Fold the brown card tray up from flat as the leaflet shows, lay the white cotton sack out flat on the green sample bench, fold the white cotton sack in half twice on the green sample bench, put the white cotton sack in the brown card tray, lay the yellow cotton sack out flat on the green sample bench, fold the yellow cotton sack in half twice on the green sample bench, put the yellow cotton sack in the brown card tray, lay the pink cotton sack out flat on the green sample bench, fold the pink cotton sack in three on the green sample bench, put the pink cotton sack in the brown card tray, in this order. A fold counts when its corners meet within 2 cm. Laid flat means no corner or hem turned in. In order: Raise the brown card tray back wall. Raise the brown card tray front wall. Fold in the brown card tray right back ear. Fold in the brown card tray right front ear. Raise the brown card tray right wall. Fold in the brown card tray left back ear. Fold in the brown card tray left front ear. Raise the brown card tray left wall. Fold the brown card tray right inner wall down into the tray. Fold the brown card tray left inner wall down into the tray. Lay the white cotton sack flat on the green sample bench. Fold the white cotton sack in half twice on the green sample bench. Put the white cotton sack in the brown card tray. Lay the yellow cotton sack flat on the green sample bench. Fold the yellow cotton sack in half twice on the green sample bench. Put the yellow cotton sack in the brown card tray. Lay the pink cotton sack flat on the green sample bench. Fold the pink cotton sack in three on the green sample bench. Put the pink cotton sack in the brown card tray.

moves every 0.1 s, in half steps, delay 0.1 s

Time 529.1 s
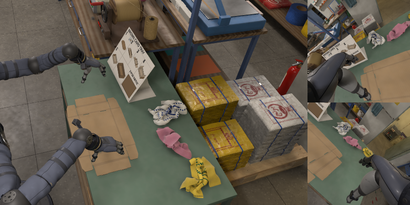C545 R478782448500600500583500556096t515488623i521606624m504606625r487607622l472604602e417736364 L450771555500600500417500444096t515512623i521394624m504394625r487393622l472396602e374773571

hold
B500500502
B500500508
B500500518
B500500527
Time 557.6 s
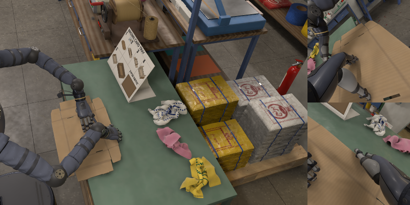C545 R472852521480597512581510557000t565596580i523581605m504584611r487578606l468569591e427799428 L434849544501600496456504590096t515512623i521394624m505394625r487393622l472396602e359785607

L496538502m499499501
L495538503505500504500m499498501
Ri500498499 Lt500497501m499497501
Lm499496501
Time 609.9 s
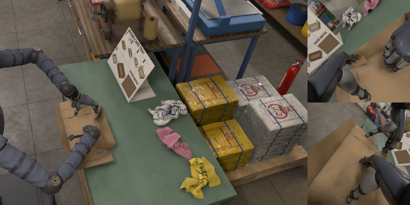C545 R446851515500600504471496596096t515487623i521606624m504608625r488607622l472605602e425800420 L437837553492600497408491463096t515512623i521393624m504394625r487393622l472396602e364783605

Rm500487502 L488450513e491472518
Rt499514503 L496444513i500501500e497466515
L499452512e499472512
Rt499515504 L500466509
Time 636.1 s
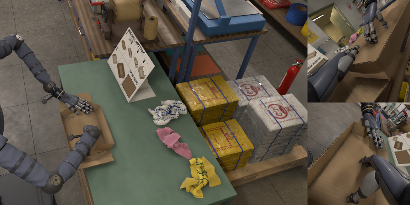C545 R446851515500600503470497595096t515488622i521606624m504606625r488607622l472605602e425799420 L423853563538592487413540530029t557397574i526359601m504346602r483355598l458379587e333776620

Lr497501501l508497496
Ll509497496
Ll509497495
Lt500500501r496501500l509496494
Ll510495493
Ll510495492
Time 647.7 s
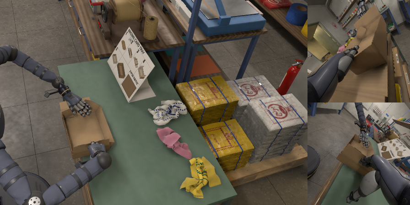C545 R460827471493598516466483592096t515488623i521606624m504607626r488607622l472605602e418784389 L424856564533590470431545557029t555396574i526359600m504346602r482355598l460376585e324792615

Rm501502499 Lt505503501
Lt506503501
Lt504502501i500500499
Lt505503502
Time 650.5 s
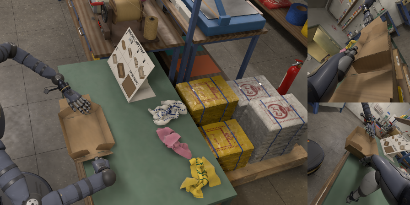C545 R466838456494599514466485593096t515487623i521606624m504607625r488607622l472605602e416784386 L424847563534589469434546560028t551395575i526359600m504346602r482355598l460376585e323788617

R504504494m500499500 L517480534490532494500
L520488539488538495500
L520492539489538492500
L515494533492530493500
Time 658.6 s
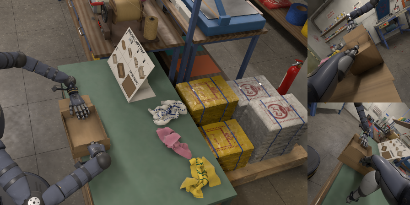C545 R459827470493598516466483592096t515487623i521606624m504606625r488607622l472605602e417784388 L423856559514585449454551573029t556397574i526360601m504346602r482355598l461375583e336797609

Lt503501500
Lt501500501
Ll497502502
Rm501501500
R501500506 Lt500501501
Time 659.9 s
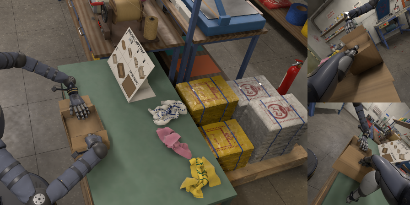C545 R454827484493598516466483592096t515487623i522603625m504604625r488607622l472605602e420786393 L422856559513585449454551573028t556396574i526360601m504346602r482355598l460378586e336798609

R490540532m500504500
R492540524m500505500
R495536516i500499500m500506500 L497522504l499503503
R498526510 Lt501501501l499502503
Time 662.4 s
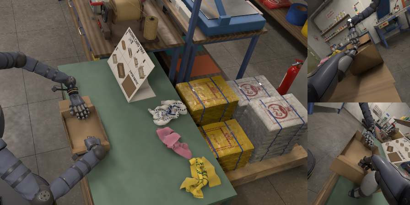C545 R451846493493598517466482592079t515501624i521595625m504594625r488594622l472595607e420795401 L423856559513585450454550573028t553395574i526359601m504346602r482355598l460378586e336798609

Ri500498500 Lt502502501
Ri500498500 Ll499503503
Ri500498500m500497501 Lt502501501l498503503
Rt500502500m500499500r500498500l500499501 Lt504502501l498503503
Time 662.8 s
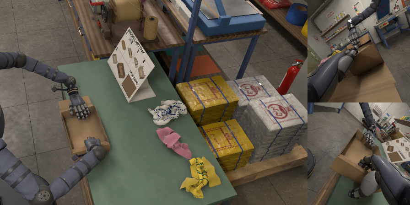C545 R451846493493598517466482592080t515500624i521595625m504595625r488594622l472595607e420796401 L423856559514585450454551573028t555396574i526359600m504346602r482355598l460376584e336798609

R504506500t500510500i500499500m501500500r500490500l500491502 Lt502501501l498503504
R504510498t500512500r500488500l500490502
R504512498t500512500r500501500l500492501
R504516498t501500500i500497500m500499500r500499500l500501500 Ll499504504
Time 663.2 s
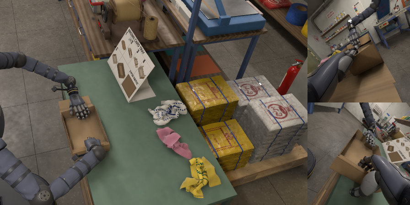C545 R451847493493598517466482592071t515508624i521594625m504595625r488589622l472587609e420796402 L423856559514585450454551573029t557397574i526359600m504346602r482355598l460375583e336798609

R504514500t501504500i500493501m499496500l500504500 Ll499504505
R504512500i500493501r500499500l500503500 Ll499505506
Rt500505500i500494501m500496500r500499500
R503506501t500504500i500494500m500497500r500499500l500498500
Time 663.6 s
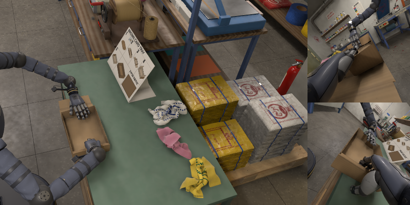C545 R451849492493598516466482592062t516514624i521590626m504592625r488590621l472588609e419797402 L423856559515585450454551573029t557397575i526359600m504346602r482355598l460376584e336798609

Ri500494500m500497500l500498500 Ll499504504
Rt500503500i500494500m500497500r500499500l500497500 Lt499500501
Rt500503500i500494500m500496500r500499500l500497500 Ll499505504
Ri500494500r500499500 Ll499505504
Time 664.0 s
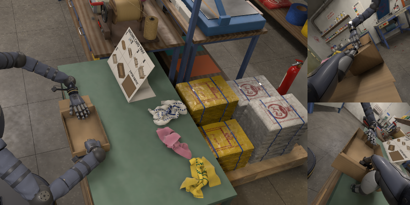C545 R451849492493598516466482592056t516518624i521588626m504589625r488589621l472586609e419797402 L423855559515585450455551573029t557397575i526359600m504346602r482355598l460377585e336798609

Rt500503500i500494500m500496500r500499500l500498500 Lt498499500l499504503
Rt500503500i500493500m500496500r500499500l500498500 Ll499504502
Rt500503499r500499500l500498500 Ll499503501
R504502500t500503499i500493500m500496500r500499500l500498500 Ll499502500
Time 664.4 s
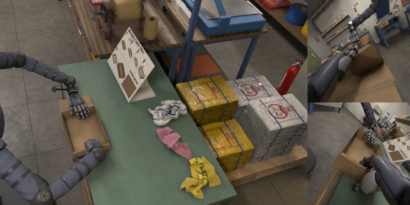C545 R451849492493598516466482592050t516521624i521585626m504587626r488588621l472582609e419797402 L423856559515585450455551573029t556396575i526359600m504346602r482355598l460377586e336798609

Rt500504499i500492499m500495499r500499500l500498500 Li501500500
Rt500504499r500498500l500498500 Lt501502502l499499498
Rt500505499i500492499m500495499l500498500 Ll499498498
Rt500506499i500492500m500496500r500498500l500498500 Li500500499l499498498
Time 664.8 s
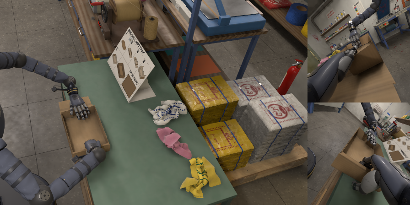C545 R451850492493598516466483592042t516525623i521581625m504583625r488587621l472580609e419797402 L422856559513585449453550573027t555395573i527360601m504346602r482355598l460378585e336798609

Rt500506499i500491500m500495500r500498500l500498500 Ll500502503
Rt500507499i500491500m500495500r500498500l500497500 Lt500502503
Rt500507499i499490499m500495500r500498500l500497500 Li500496495
Rt500507498i499490498m500495499r500498500l500496500 Li500494493l499503504
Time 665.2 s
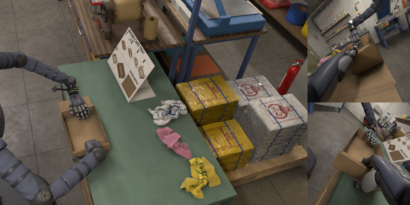C545 R451850492493598516466483592030t516532622i521576626m504578625r488584621l472577609e419797402 L423856559512585449453550573026t554395574i527362604m504346602r482355598l460377584e337798609

Rt500508498i500489498m500494499r500498500l500496500 Lt501501502l499500501
Rt501507498i500490498m500495499r500497500l500496500 Ll499501501
Rt501508498i500491499m500496500 Lt501501501l499502502
R503500501t501509497i500491498m500496499r500497500l500497500 Lt503502501l499502503
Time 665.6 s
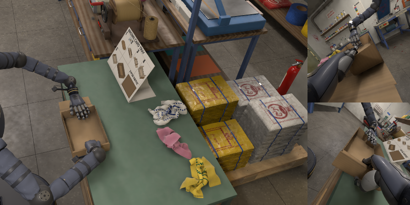C545 R451850492493599516466483592018t516538621i521570625m504573624r488582621l472573609e419797402 L423856559513585449453550573028t554396575i526359601m504346602r482355598l460376584e337798609

Rt501510497i500490498r500497500 Ll499501502
R504500498t501512496i499489497m500495499r500497500l500499500 Ll499502503
Rt501513495i499488497r500497500l501498500 Lt502501501l499504505
Rt501514495i499487497m500494499r500497500 Lt501501501l499505506
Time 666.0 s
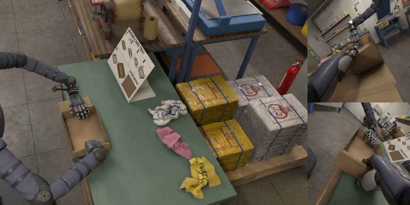C545 R452850492493598516466483592015t516540621i521569625m504571624r488578621l472571609e419797402 L423856559513585449453551573029t555396575i526359600m504346602r482355598l460376583e337798609

R504502498t502514494i500486497r500497500 Lt501501501
Rt502516493i500486496m500494498r500497500
Rt502517493i500485496m501493498r500496499 Ll500504505
R504500498495500498500t502518492i499484495l500498500 Lt501501500
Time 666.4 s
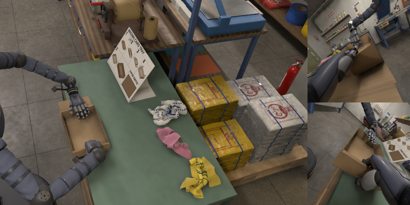C545 R452850492493598516466483592013t516541621i521568625m504570625r488574621l473571609e419797402 L423856559514585449454551573029t556396575i526359600m504346602r482355598l460377585e336798609

R504500498489500497500t502519491m500492498r500497500e512486501
R503500501481500494500t502519491i499482495r500498500 Lt501500500l500506506
R501502502472500489500t502520490m500491498r500497500l500498500
R502502504469500489500t503522489i500481494r500497500l500498500 Lt501500500l499505505
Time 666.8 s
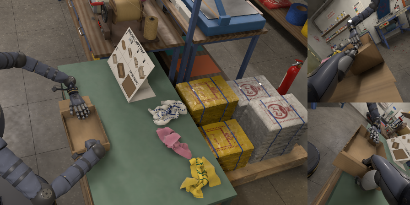C545 R452849492496600509465490593013t516541621i521568625m504569625r488571621l472570609e421795403 L423856559514585450454551573029t555396574i526359600m504346602r482355598l460377585e336798609

R502502504467500488500t503524488r500497500l500498500 Lt501501501l499503503
R502502504467500488500t503526487i499481494m500492498r500497500l500497499 Ll499502502
R502502504469500489500t503527486m500492498r500497499 Lt500501501l499502502
R502502504480500492500t504526485i499485495m500493498r500497499l500498500
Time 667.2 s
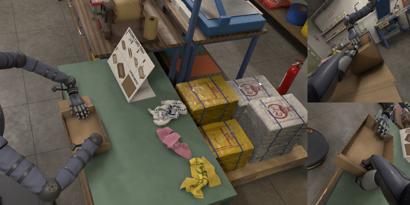C545 R452850492505598483465518592005t516543621i521562624m504564624r488567621l472566609e426791408 L423856559514585450454551573029t557396574i526359600m504346602r482355598l460379587e336798609

Rt504528484i500483495r500497500l500499500
R504502498509500504500t505530482m501492497l500499500 Lt500501501l499502502
R504502495525500510500t505531481i499482494r500498500l500498500 Lt502501501i500501500
R504502494531500511500t504532480i499482493m500491497r500497499
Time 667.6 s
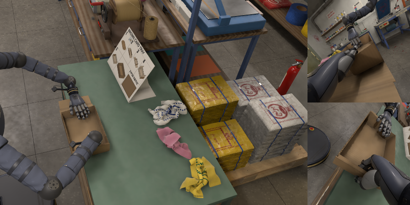C545 R452849492506598481466520592005t516543622i521562624m504563624r488564621l472565609e427791409 L423856559514585449453551573028t554396574i526359600m504346602r482355598l460378586e336798609

R504502495533500512500t505532480i499480493m500491497r500496499 Lt502502502
R505502497533502512500 Li501495494
R505502497531502511500m501490496l501497500
R504502498525500510500 Lt500501502
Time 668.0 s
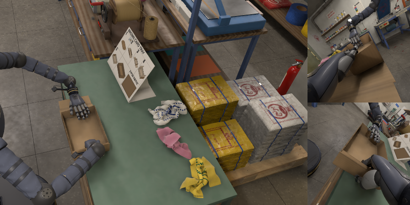C545 R452850491496600508465491593003t516545621i522562625m504564625r488565621l472566609e422794403 L423856559514585449453551572028t555396574i526361602m504346602r482355598l460378586e336798609

R504502498517502507500 Lt502501501
R503502501509502504500 Lt501501501
hold
Ll500502502
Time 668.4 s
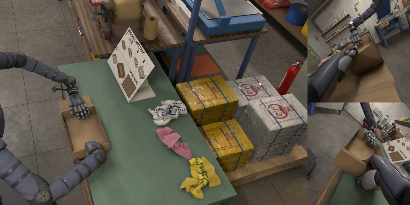C545 R452850491492598518465480591003t517545621i522562625m505563625r488564621l473567610e419797401 L423856559514585449453551573028t555396574i527359601m504346602r482355598l460378586e336798609

Lt500501501
Rt502522488i498486494m500493497r500497499l500496499 Lt501501501
Rt501507497i499496499m500498499r500499500l500499500 Ll499502503
Rt500499500i500501500m500501500r500501500l500501500
Rt500498500i501502500m500502500r500502500l500503500 Ll499502503
Rt500498500i501503500m500504500r500504500l500504500 Ll499502502
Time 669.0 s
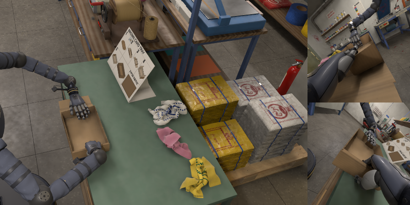C545 R452850491492598518465480592007t517542622i522563626m505564625r488565621l473568610e419797401 L423856559514585449453551573028t554396574i527359601m504346602r482355598l460377585e336798609

Rt500496500i500504500m500504500r500505500l500504500 Ll499502503
Rt499486502i499506500m500507500r500508500l500505500 Lt500501502
Rt499484502i499505499m500507500l500502500 Lt499501502
Rt499488502i499503499m499506500r500503500l499500500 Lt498500501
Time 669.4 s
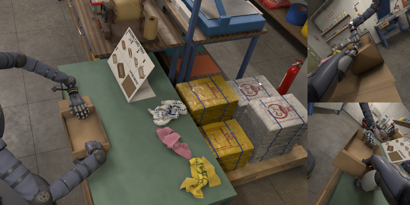C545 R452850491492598519466479592023t516533623i522571626m505572625r488573621l473573610e419797401 L423856559514585449454551573028t554396575i527359601m504346602r482355598l460375583e336798609

Rt499495501i499501499r500499500 Lt496499501l499505505
Ri499499500m500498500r500497500l499498499 Lt496499501l499505506
Ri499498500m500495500l500497499
Rm500494500r500497500 Lt499500500
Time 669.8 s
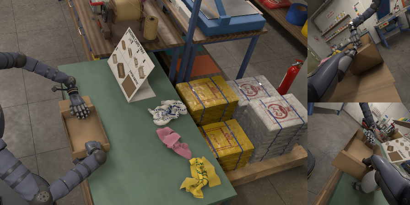C545 R452850491492598519466479592034t515525624i521573625m504575625r488574622l472573609e419797401 L423856559514585449454551573027t551395575i527359601m504346602r482355598l460376584e336798609

Ri500497500
R503496501t500499500m500496500r500498500l500498500 Ll500505506
R504480503494500496500r500498500e511480495 Lt498500500
R502458504486500494500m500497499 Ll500506506
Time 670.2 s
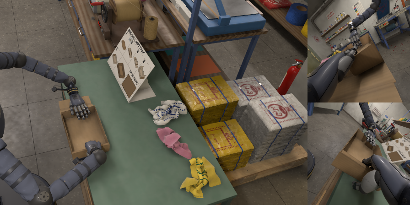C545 R452849491492598519466480592031t515524624i521571625m504571626r487572622l472572609e419797401 L423856559514585450454551573027t551395574i527359600m504346602r482355598l460376584e336798609

R501434506478500491500m500497499r500499500 Lt498499500l500506506
R500422509473500491500l500501500
R500432509476502492500 Ll499502502
R500454509484500495500i500499500r500499500 Ll499502502
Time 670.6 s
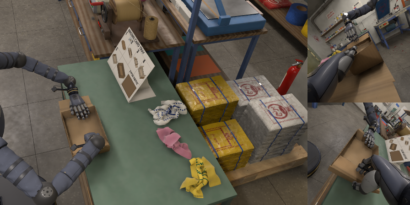C545 R452834492499600502465498594030t515524624i521570625m504568625r488571622l472571609e424788401 L423856559514585450454551573026t550394574i527359600m504346602r482355598l460379587e336798609

R503478505492500497500m500501500 Lt500501502
hold
Lt500501502l500501502
Lt500501502
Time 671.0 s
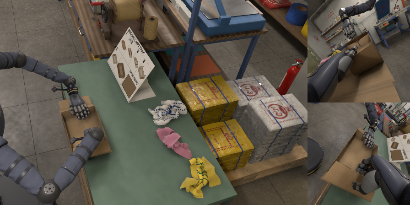C545 R452830492501600497466503594030t515524624i521569625m504569625r488570622l472572609e427785403 L423856559514585449454551573027t551394574i527359600m504346602r482355598l460378586e336798609

Lt501502501l500502502
Ll500503503
R503502505 Ll500503503
R503502505 Lt500500501
Ll499503503
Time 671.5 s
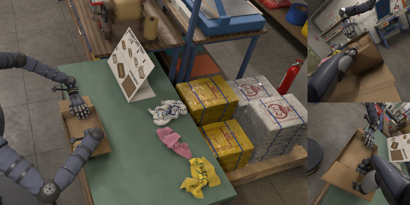C545 R452830492500600497466503594030t515524624i521569625m504569625r488570622l472572609e427785403 L423856559513585449453551573028t550395574i527359600m504346602r482355598l461377585e336798609

R504502503
Lt498500501l499503503
Ll499503503
Rt500504500i500495500m500495500r500495500l500495500
R503504501497500499500 Lt498500502l499503503
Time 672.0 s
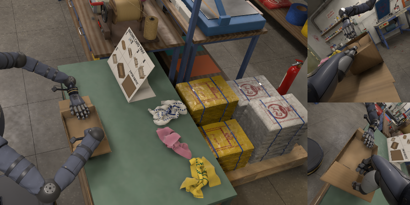C545 R452830493501600497466503594030t515524624i521569625m504569625r488570622l472572609e427785404 L423856559513585449453551573027t550394574i527359600m504346602r482355598l460379586e336798609

R501506502t500504500i500495500m500495500r500495500l500495500
R502506504496500500500t500504500i500495500m500495500r500495500l500495500 Lt499501502i500500499l500502503
R502506504495500498500t500504500i500495500m500495500r500495500l500495500 Lt500501501
R504506503495500498500t500504500i500495500m500495500r500495500l500496500 Li500500499l500502503
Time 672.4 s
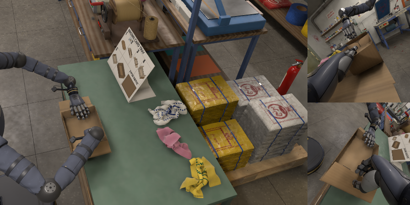C545 R452831493501600494466506594018t515529624i521562625m504562625r488562622l472565609e427785404 L422856559514585449454551573026t550395575i526360602m504346602r482355598l460378586e336798609

R503508501495500498500t500504500i500495500m500495500r500495500l500496500 Lt501501501i500496495l499501502
R502508504495500498500t500504500i500495500m500495500r500495500l500496500 Lt500501501
R502506504495500498500t500504500i500495500m500495500r500494500l500496500 Ll499502502
R502506504495500498500t500499500i500494500m500494500r500499500l500496500 Ll499502503
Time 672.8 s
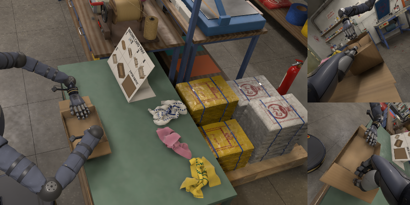C545 R452832493503599490466510593008t515533624i521556626m504556626r487557622l473559609e428785405 L423856559514585450454551573027t550395575i526360601m504346602r482355598l460375583e336798609

R502508504495500498500t500502499i500498499m500499499r500498499l500494500 Lt499500500l500503504
R502510504t502519493i500492496m501497497r500497499l500494500 Ll500504504
R503512501497500499500t504535484i499486492m501494495r501495498 Lt499499500
R503512501t506543476i499480489m501489494r501494497 Ll499503503
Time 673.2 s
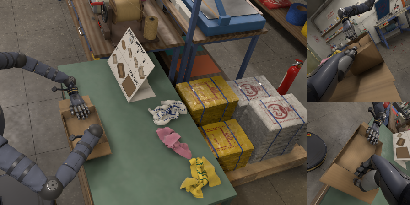C545 R452833493504599487466513593004t515535624i521553625m504554625r487555622l472553609e429785407 L423856559514585450454551573027t549395574i526360601m504346602r482355598l460376584e336798609

R502512504t506540478r501492496 Ll499503503
R502514504i499479489 Lt500501501
R501516506 Lt501502501
R501516506 Ll500503504
